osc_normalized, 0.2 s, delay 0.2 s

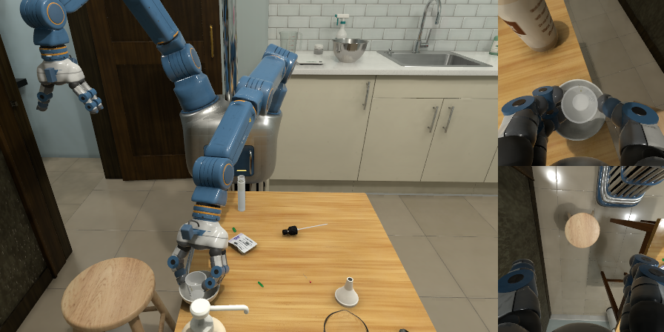R 431 -394 305, 0 0 -100, 0 100 0, 115, tips 0 -72 116, 15 70 117, -15 70 117. L 772 -19 52, 61 -13 -78, -24 -97 -3, 38, tips 0 31 116, 16 -31 117, -15 -29 117. Camera 1264 104 579, -88 -2 -48, -3 100 0

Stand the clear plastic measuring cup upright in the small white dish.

[0.000, 0.000, 0.000, 0.000, 0.000, 0.000, -1.00, 0.000, 0.000, 0.000, 0.000, 0.000, 0.000, 0.000, 0.000, 0.000, 0.003, 0.001, 0.009, 0.000, 0.000, 0.000, 0.26, 0.000, 0.010, -0.001, 0.000, -0.015, 0.000, 0.000, -0.014, 0.002]
